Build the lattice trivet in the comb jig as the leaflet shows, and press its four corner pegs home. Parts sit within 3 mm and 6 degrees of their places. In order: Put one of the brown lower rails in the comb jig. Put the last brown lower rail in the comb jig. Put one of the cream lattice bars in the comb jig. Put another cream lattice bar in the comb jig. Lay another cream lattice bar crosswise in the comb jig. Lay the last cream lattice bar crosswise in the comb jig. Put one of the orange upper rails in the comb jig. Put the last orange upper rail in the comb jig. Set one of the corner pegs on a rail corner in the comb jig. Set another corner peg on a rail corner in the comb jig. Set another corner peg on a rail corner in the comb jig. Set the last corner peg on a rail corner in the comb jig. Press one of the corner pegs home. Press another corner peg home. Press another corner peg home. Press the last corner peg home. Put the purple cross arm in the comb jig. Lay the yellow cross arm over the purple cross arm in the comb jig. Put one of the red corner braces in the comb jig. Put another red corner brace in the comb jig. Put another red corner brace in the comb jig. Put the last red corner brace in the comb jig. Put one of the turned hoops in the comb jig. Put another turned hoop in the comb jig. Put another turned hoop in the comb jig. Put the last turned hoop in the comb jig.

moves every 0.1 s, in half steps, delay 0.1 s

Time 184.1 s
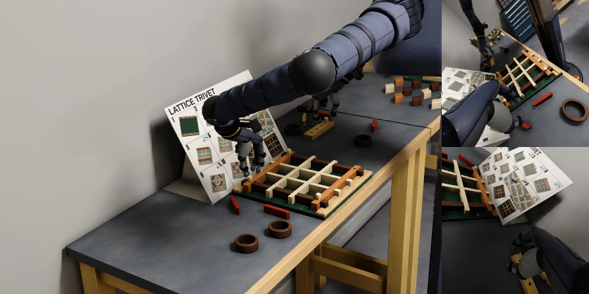C523 R579694755500600500400500498022t515528624i523566626m506565626r490540566l478539560e651611813 L512681635500600500437500423024t515472624i524434626m506434626r490460566l479461559e544597570

R517502583500520500500
R519502584500520500500
R518502586500520500500
R516504579500518500500
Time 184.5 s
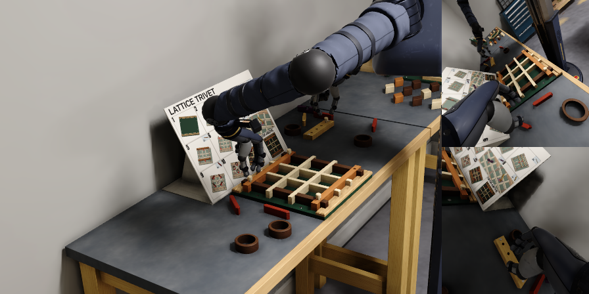C523 R583694774500600500401500513022t515528624i523566626m506565626r490540566l478539560e655598815 L512681635500600500437500423024t515472624i524434626m506434626r490460566l479461559e544597570

R513506568502516501500
R508514546500510500500
R506522524500506500500
R504526509
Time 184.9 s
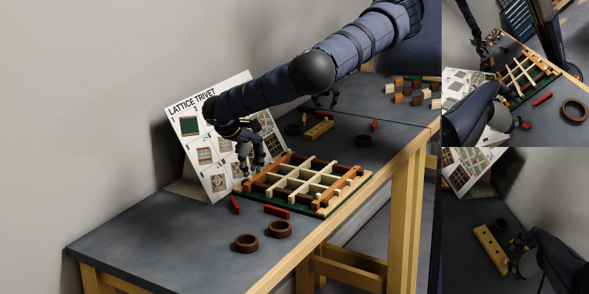C523 R586696789500600499403500524022t515528624i523566626m506565626r490540566l478539560e657591815 L512681635500600500437500423024t515472624i524434626m506434626r490460566l479461559e544597570

R501524502
R500518500
R500510500
R498506499
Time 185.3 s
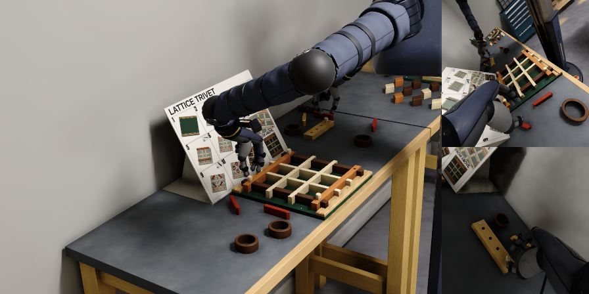C523 R586701790500600500403500526022t515528624i523566626m506565626r490540566l478539560e656595815 L512681635500600500437500423024t515472624i524434626m506434626r490460566l479461559e544597570

hold
R500500500
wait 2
R500502500
R500506500
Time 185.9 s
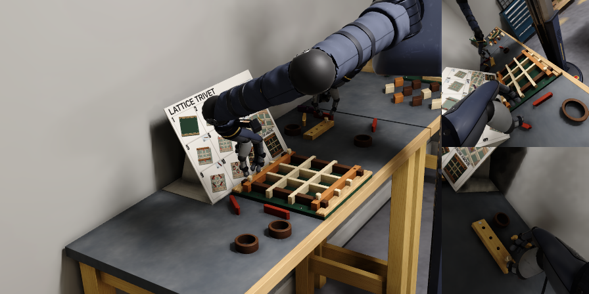C523 R586702790500600500403500526022t515528624i523566626m506565626r490540566l478539560e656596815 L512681635500600500437500423024t515472624i524434626m506434626r490460566l479461559e544597570

R501512498
R501516498500498500500
R500516500
R500512500
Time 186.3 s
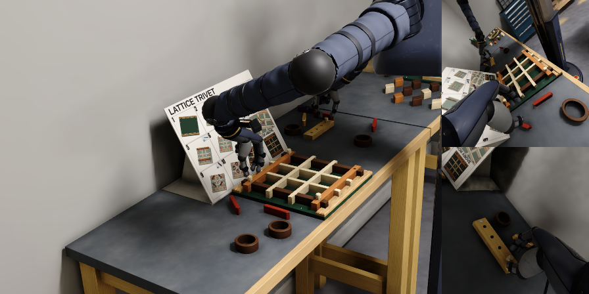C523 R586704790500600500403500525022t515528624i523566626m506565626r490540566l478539560e656598815 L512681635500600500437500423024t515472624i524434626m506434626r490460566l479461559e544597570

R500508500
R500506500
hold
hold
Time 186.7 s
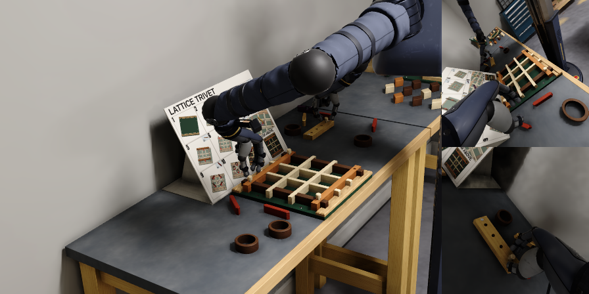C523 R586707790500600500403500525022t515528624i523566626m506565626r490540566l478539560e656600814 L512681635500600500437500423024t515472624i524434626m506434626r490460566l479461559e544597570

hold
Rt500505500i500494500m500494500
hold
Rt500505500i500494500m500494500
Rt500505500i500495500m500495500
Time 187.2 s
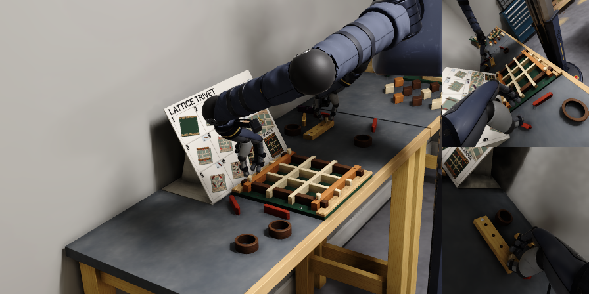C523 R586707790500600500403500525013t515532624i523561626m506560626r490540566l478539560e656600814 L512681635500600500437500423024t515472624i524434626m506434626r490460566l479461559e544597570

Rt500504500
Rt500505499i500496499m500497499
R502502501t501513495i499494497m499494496r500500497l501500498
Rt501514495i499494497m499493496
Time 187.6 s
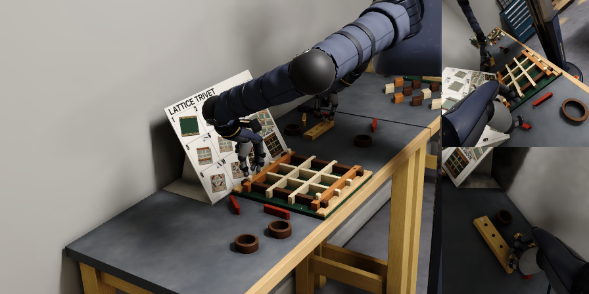C523 R586707790500600500403500525007t515535625i524557626m506558626r490540566l479539560e656600814 L512681635500600500437500423024t515472624i524434626m506434626r490460566l479461559e544597570

Rt501511496i499496498m500494497r500500497l501500497
Ri499495499m500493498r500500497l501500497
Rt500512496i499494498m500492497
Rr500500497l500500498
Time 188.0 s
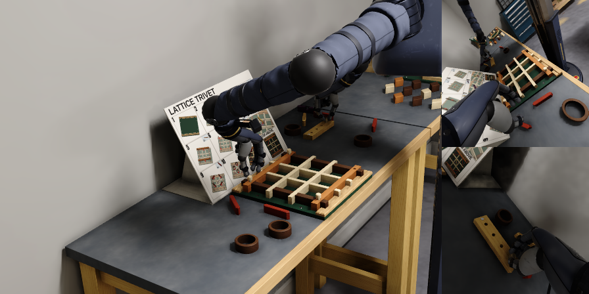C523 R586707790500600500403500525005t516537624i523556625m506557625r490540562l479539557e656600814 L512681635500600500437500423024t515472624i524434626m506434626r490460566l479461559e544597570

Rt500511496m500493497r500500497l500500498
R500498500t500510497i499496499l500500498
R500494500m500494497r500501497l500501498
R500490500t500510497l500501498
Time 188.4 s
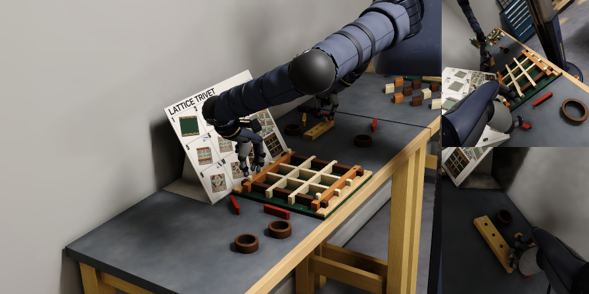C523 R586706790500600500403500525005t516536624i524556625m507557625r490540559l479539554e656600814 L512681635500600500437500423024t515472624i524434626m506434626r490460566l479461559e544597570

R500484500t500509497i499497499
R500478500m499495498r500501499l500501499
R501474498t500508498l500501499
R501466496r500501499
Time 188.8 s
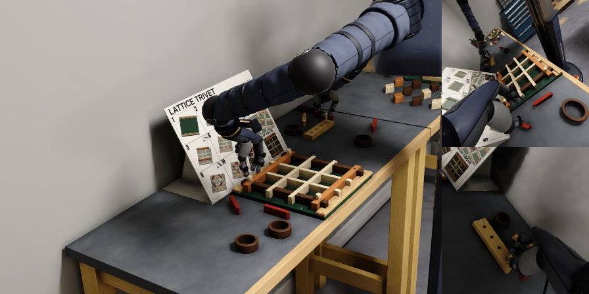C523 R586702790500600500403500525005t516536624i523556625m506557625r490541557l478541552e656597815 L512681635500600500437500423024t515472624i524434626m506434626r490460566l479461559e544597570

R502458494r500501499l500501499
R502458484501498498500r499502499
R501464465500492500500t500507498i500498499
R500476446500484500500m500496498l500500501
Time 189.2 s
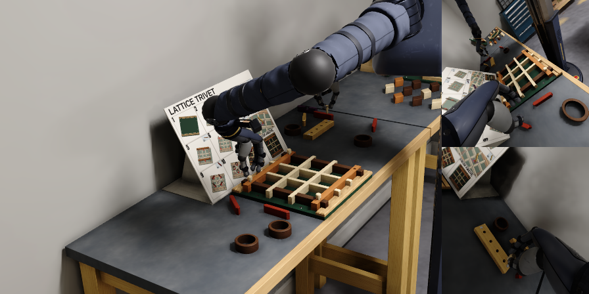C523 R587694787500600500403500523005t516536624i523556625m506557625r490543556l478542551e657590815 L512681635500600500437500423024t515472624i524434626m506434626r490460566l479461559e544597570

R501490428500478500500r500500501
R500498415500474500500t499506498
R501500411500474500500t499507498
R503500412498474499500i499497499m500495498
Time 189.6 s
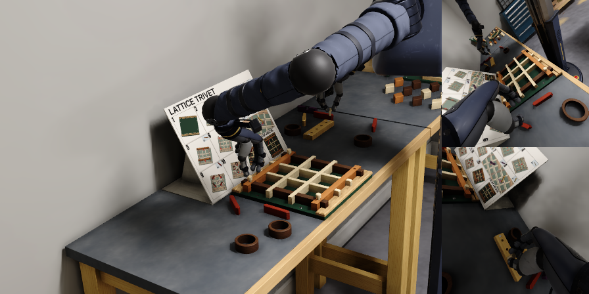C523 R587692770500600500400500506006t515536624i524556625m506557625r490543557l478542552e656593815 L512681635500600500437500423024t515472624i524434626m506434626r490460566l479461559e544597570

R503498412498472499500t500508497e485548496
R503498412500472500500r500500499l501500499e481552493
R501498413500474500500t500509497
R503500414498474499500t500510497i499496499m500494497
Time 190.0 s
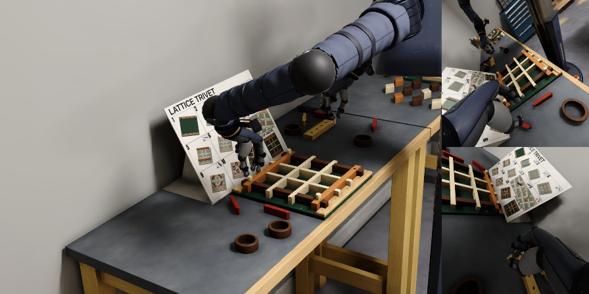C523 R587691751500600500401500485005t515536624i524556625m506557625r490543556l478542551e654605814 L512681635500600500437500423024t515472624i524434626m506434626r490460566l479461559e544597570

R503500412500474500500t500511497m500493497
R503500412500474500500i499495499
R503500414500474500500
R500500415500474500500i499496498e462568471
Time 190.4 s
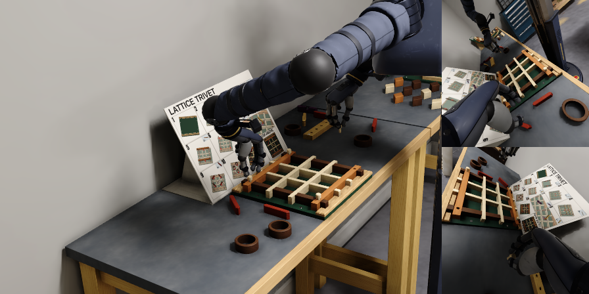C523 R588691731500600500406500466005t515536624i523556625m506557625r490543556l478542551e649620809 L512681635500600500437500423024t515472624i524434626m506434626r490460566l479461559e544597570

R501500413498472499500t500509497i499497499m500494498e455568467
R501498413498472499500t500508498i500498499m500495498e455566461
R501498413500474500500t500507498e452564454
R503500414500474500500e450562447
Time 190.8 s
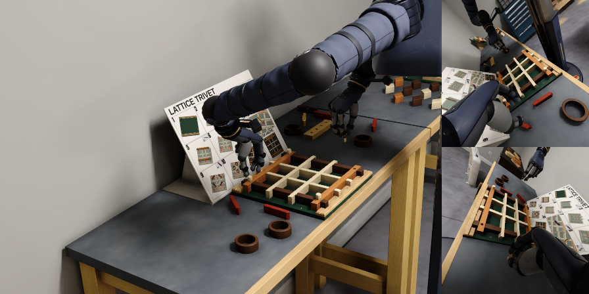C523 R589691712500600500415500447005t515536624i524556625m507557626r490543556l478542551e640635801 L512681635500600500437500423024t515472624i524434626m506434626r490460566l479461559e544597570

R503500412500474500500t500506498i499498499m499495498r500500501l500500501e449558445
R503498414499474502500e447552442
R502498416498474501500i499499500e448544440
R501504428498478499500t500507498i500498500r500500501l501499501e456534447
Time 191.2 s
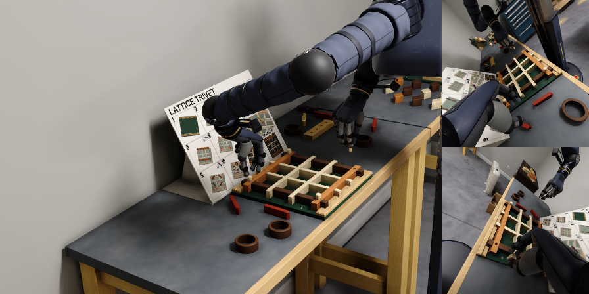C523 R589691692500600500428500431006t515536624i524556625m506557626r490543557l478542552e629648789 L512681635500600500437500423024t515472624i524434626m506434626r490460566l479461559e544597570

R500510446500484500500t500509497i499497499m500494497
R503516468500490500500r500500499l501500500
R502520486t500508497l500501499
R501522498
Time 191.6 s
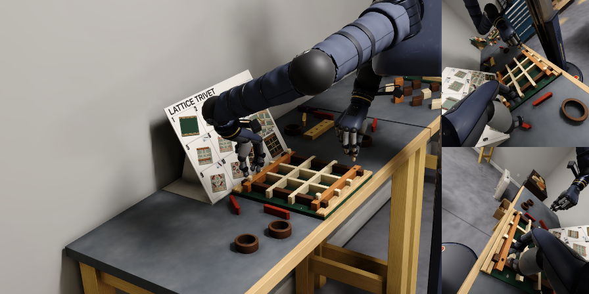C523 R590694682500600500436500423005t515536624i523556625m506557625r490542557l479541552e622654779 L512681635500600500437500423024t515472624i524434626m506434626r490460566l479461559e544597570

R502520501t500509497r500501499
R499516502t500512497i500496499m500493497
R500510500t500513496i499495499
R500506500i499495498m500492496
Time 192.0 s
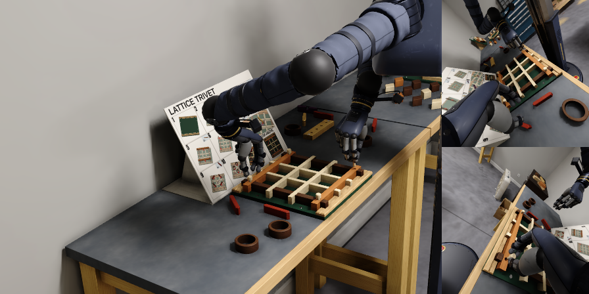C523 R590698682500600500436500423005t515536624i524556625m506557625r490543556l478542551e623655779 L512681635500600500437500423024t515472624i524434626m506434626r490460566l479461559e544597570

Rt500511496m499493496
Rt500509497i499497499m499494497
Rt500508497
Rt500509497
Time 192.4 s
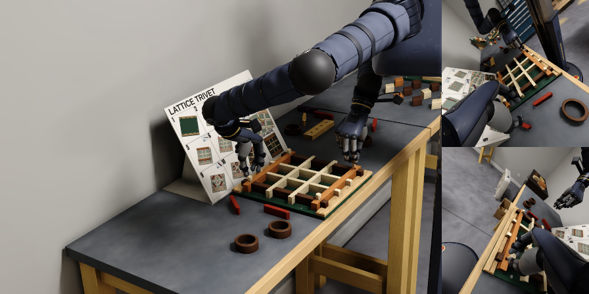C523 R590698682500600500436500423005t515536624i523556625m506557625r490543556l478542551e623655779 L512681635500600500437500423024t515472624i524434626m506434626r490460566l479461559e544597570

hold
Rt500510497
hold
R502502501
R504504499
R504504499
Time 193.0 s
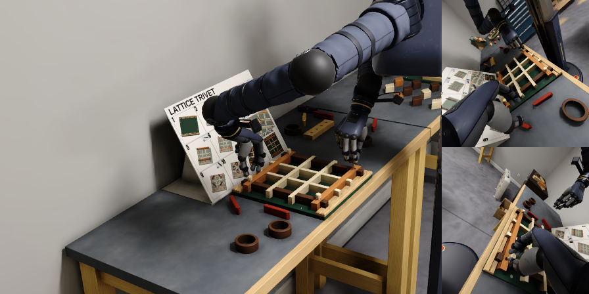C523 R590699682500600500436500423005t515536624i523556626m506557625r490543556l478542551e623655779 L512681635500600500437500423024t515472624i524434626m506434626r490460566l479461559e544597570

R502504501
R500504500
R500504500
R500504500
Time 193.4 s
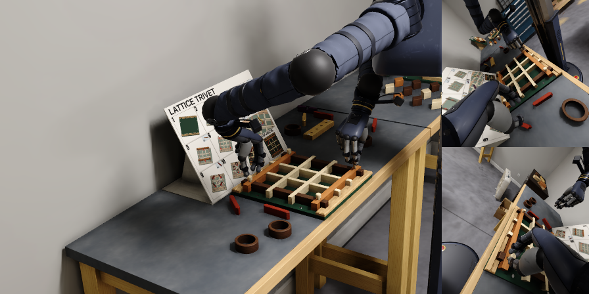C523 R590700682500600500436500423005t515536624i523556626m506557625r490543556l478542551e624655779 L512681635500600500437500423024t515472624i524434626m506434626r490460566l479461559e544597570

R500506500
R500506500
hold
hold
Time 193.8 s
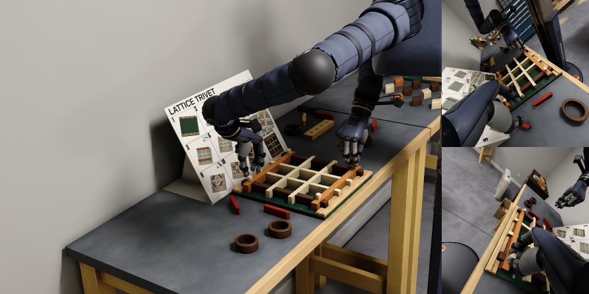C523 R590701682500600500436500423005t515536624i523556626m506557625r490543556l478542551e624655779 L512681635500600500437500423024t515472624i524434626m506434626r490460566l479461559e544597570

R500506500
R500508500
R500510500
R500510500
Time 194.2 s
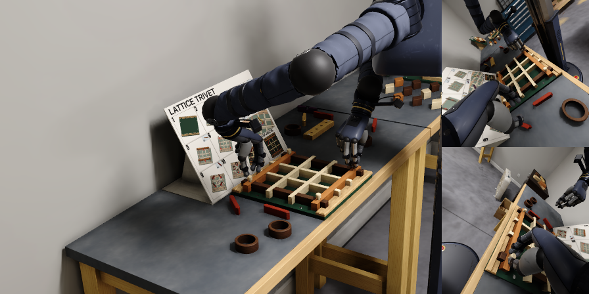C523 R590701681500600500436500423005t515536624i523556626m506557625r490543556l478542551e624655779 L512681635500600500437500423024t515472624i524434626m506434626r490460566l479461559e544597570

R500510500
R499508502
R499506502
hold
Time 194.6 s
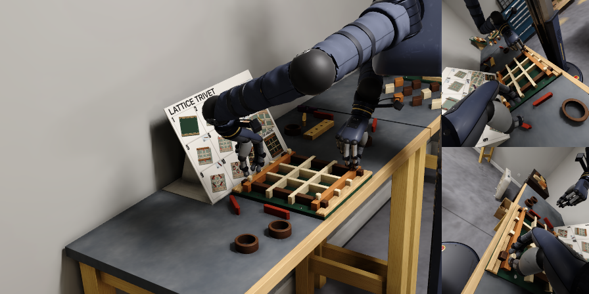C523 R590703681500600500436500423005t515536624i523556626m506557625r490543556l478542551e624655779 L512681635500600500437500423024t515472624i524434626m506434626r490460566l479461559e544597570

R500506500
hold
hold
R499504502t499507498m500496499
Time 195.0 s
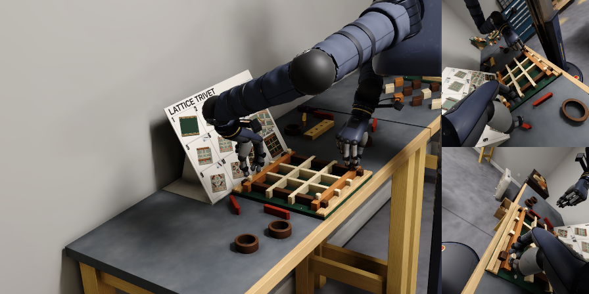C523 R590703681500600500436499423005t515536624i523556625m506557625r490543556l478542551e624655779 L512681635500600500437500423024t515472624i524434626m506434626r490460566l479461559e544597570

R500502500t500502499i500499499m500499499
R500500500t500499500i500501500m500501500
Rt500498500i500503500m500502500
R500496500t500497500i500504500m500503500
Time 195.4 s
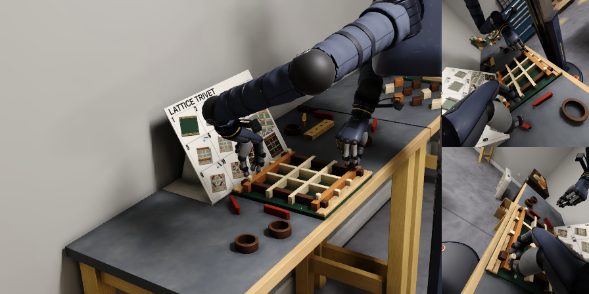C523 R590703682500600500436500423007t515535624i523556625m506558625r490543556l478542551e624655779 L512681635500600500437500423024t515472624i524434626m506434626r490460566l479461559e544597570

R500492500t500496500i500505500m500504500
R500482500t500494500i500508500m500507500r500498503l501498502
R502476501t500496500i500506500r500499503l500499502
R500476500r500498507l501498505
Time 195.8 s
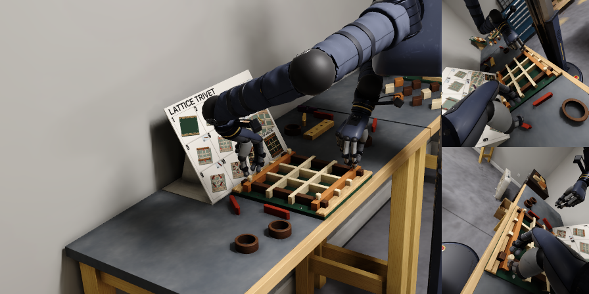C523 R590700682500600500436500424019t515530624i523563625m506563625r490542558l479541552e624655779 L512681635500600500437500423024t515472624i524434626m506434626r490460566l479461559e544597570

R500480500t500499500r500500504l500499504e485496502
R500486500r500499503e487496503
R500490500r500500502l500500502e496500501
R500494500l500500502e498500499
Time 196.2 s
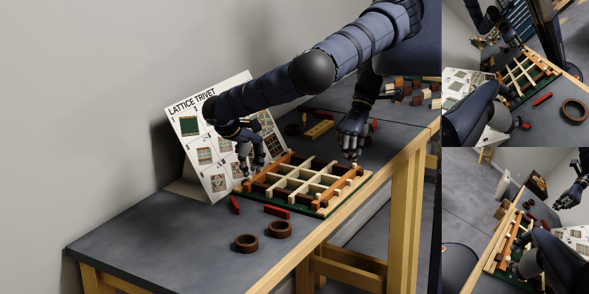C523 R590696682500600500436500423022t515528624i523566625m506566625r490541562l478540556e622654779 L512681635500600500437500423024t515472624i524434626m506434626r490460566l479461559e544597570

Rr500500502
Rr500500502l500500502
Rr500499502
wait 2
Rt504502501i501505501m501501500
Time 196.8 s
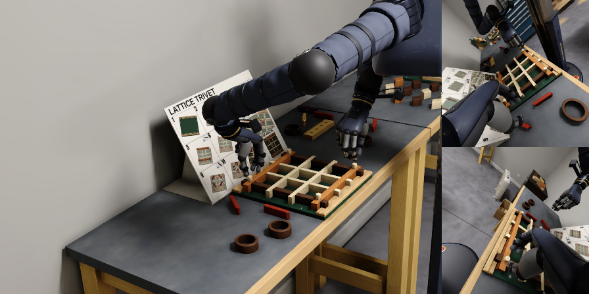C523 R590695682500600500436500423022t515528624i523566625m506566625r490540566l478540559e622654779 L512681635500600500437500423024t515472624i524434626m506434626r490460566l479461559e544597570

Rt528514497i502522501m501513504r500499507l501499501
Rt547533485i503547494m500538505r498508533l500499514
Rt546550468i503565477m499564493r495549553l492521540
Rt521558457i501551476m498571474r492594532l482564537
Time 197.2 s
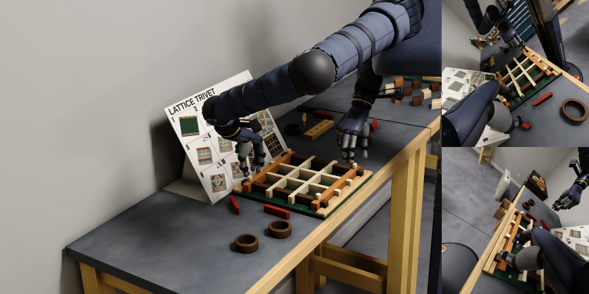C523 R590695682500600500436500423029t542540622i525588626m507580630r490539576l479538563e622654779 L512681635500600500437500423024t515472624i524434626m506434626r490460566l479461559e544597570

Rt496547462i500532477r492596498l478581511
Rt488527478r498561477l486563487
Rt492508494i499501498m499505496l496527484
Rt498494505i493478518m499483512r501496503l501505496
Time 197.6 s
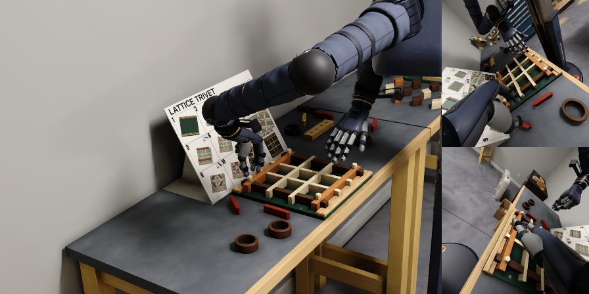C523 R590695682500600500436500423030t560601575i527642599m505651604r482642600l458618590e622654779 L512681635500600500437500423024t515472624i524434626m506434626r490460566l479461559e544597570

Rt494479512i490445529m499429519r503451522l503479513
Rt484466512i493418523m501399487r506408503l512438511
Rt471457503i497428508m502416459r507409464l517422481
Rt470462497i500457498m503460455r505445451l514443459
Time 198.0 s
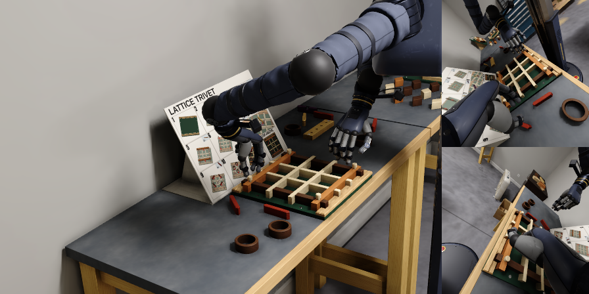C523 R590695682500600500436500423000t548577588i517577629m504563613r487572616l467578604e622654779 L512681635500600500437500423024t515472624i524434626m506434626r490460566l479461559e544597570

Rt479474493m501492478r502485466
Rt489488495i500496499m500498493r501498489l504498483
Ri501497499m500500495r500500494l501500495
R499502502t499499498r500501495
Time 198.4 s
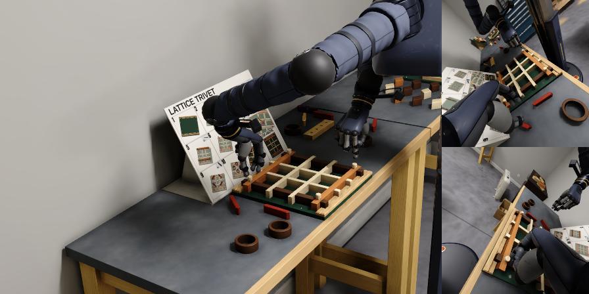C523 R590695682500600500436500423000t522545582i517549625m506543578r490539571l477539561e622654779 L512681635500600500437500423024t515472624i524434626m506434626r490460566l479461559e544597570

R500506506t499499498
R500510506
R499512502
R500512500
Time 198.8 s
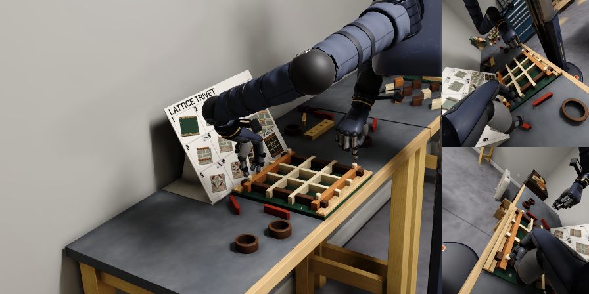C523 R590697682500600500436500423000t521544580i518548625m506544574r490541566l477539560e622654780 L512681635500600500437500423024t515472624i524434626m506434626r490460566l479461559e544597570

R500510500
R500508500
R502508501
R502508501
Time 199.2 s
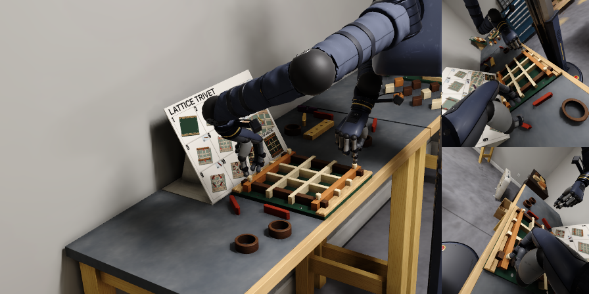C523 R590699682500600500436500423000t521544580i518548625m506544574r490541566l477539560e623654780 L512681635500600500437500423024t515472624i524434626m506434626r490460566l479461559e544597570

R500506500
R499508502i499501500
R499510502
R501512502i499502501
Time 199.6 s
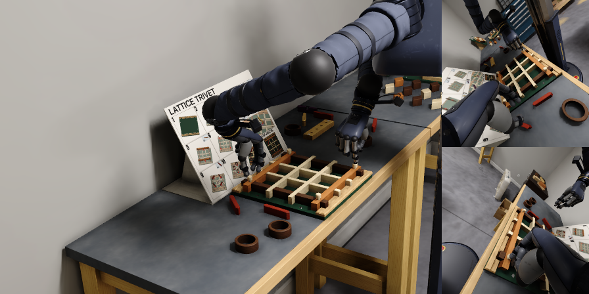C523 R590700682500600499436499423000t521544580i518546623m506543574r490541566l477539560e623654780 L512681635500600500437500423024t515472624i524434626m506434626r490460566l479461559e544597570

R501514504i499504502
R501516504i499504502
R501518504
R501518504
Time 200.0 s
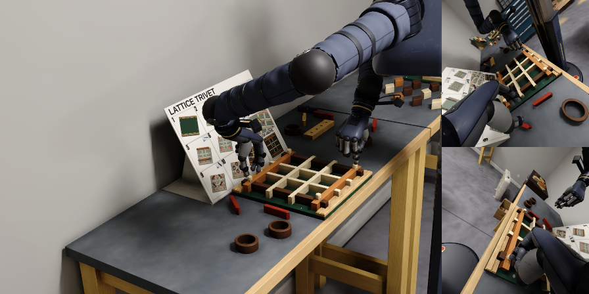C523 R590701682499600499436499423000t521544580i518544623m506543574r490541566l477539560e624654780 L512681635500600500437500423024t515472624i524434626m506434626r490460566l479461559e544597570

R500520506
R500522506i498508502
Ri498508503
R503516505i498509503
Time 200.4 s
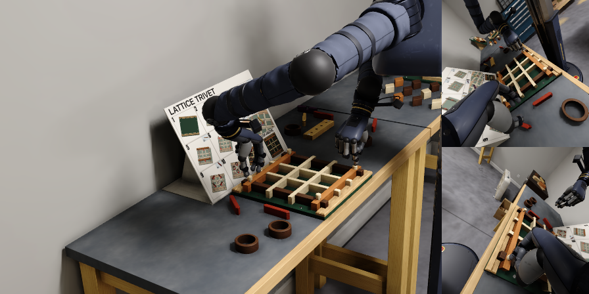C523 R590702682499600499436499423000t521544580i518544623m506543574r490541566l477539560e624654780 L512681635500600500437500423024t515472624i524434626m506434626r490460566l479461559e544597570

Ri498509503
hold
hold
R503512505i498510503
